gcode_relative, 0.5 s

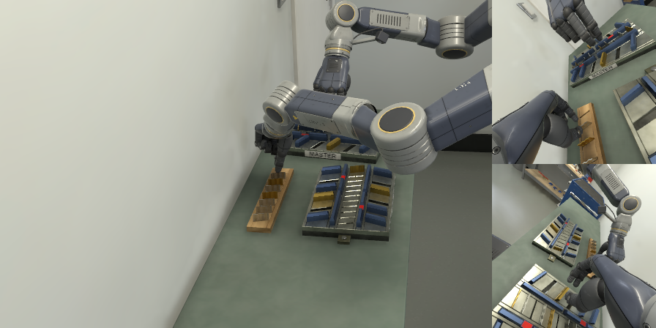R 517 -169 103, 0 0 -100, 9 100 0, 16, tips 15 31 125, 24 62 125, 6 62 125, -10 40 66, -22 39 60. L 634 -1 53, 15 -3 -99, -29 95 -8, 3, tips 15 -34 124, 16 -59 126, 6 -43 74, -10 -40 66, -21 -39 60. Base. Camera 305 1344 759, 26 -85 -45, -97 -25 -8

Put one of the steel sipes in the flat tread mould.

T1 G91 G1 X0.0 Y0.0 Z0.0 A0.0 B0.0 C0.0 S15.9
T2 G91 G1 X0.0 Y1.0 Z-19.2 A0.0 B-0.2 C0.2 S2.7
